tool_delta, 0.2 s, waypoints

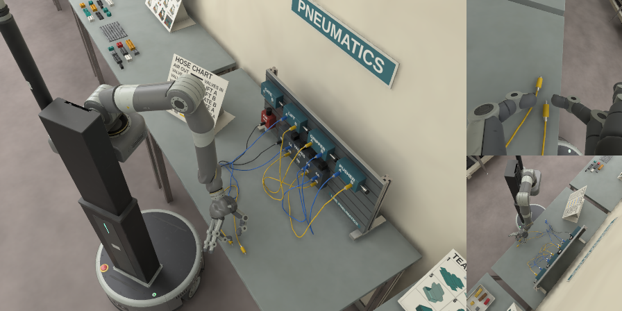R -29 1462 808, 34 70 -63, -80 -14 -59, 24, tips 0 -25 158, 30 124 157, 0 22 160, -30 122 160. Base. Camera 1515, -2 76 64, 100 2 0

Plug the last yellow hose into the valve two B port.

R510496504501501499499t500500500i500500500m500500501r500504496 B500500500
